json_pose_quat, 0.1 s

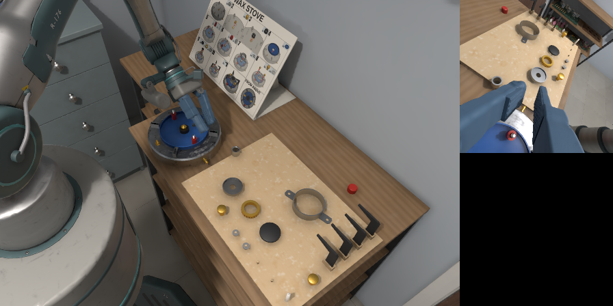R 484 83 151, -4 -76 -65, -97 -12 21, 17. Camera 70 -460 893, 43 45 -78, 72 -69 -1
{"arm": {"position": [0.484, 0.083, 0.151], "rotation": [0.340, 0.710, -0.568, 0.241], "gripper": 0.017}}

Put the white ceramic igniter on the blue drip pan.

{"arm": {"position": [0.485, 0.054, 0.150], "rotation": [0.320, 0.692, -0.620, 0.186]}}
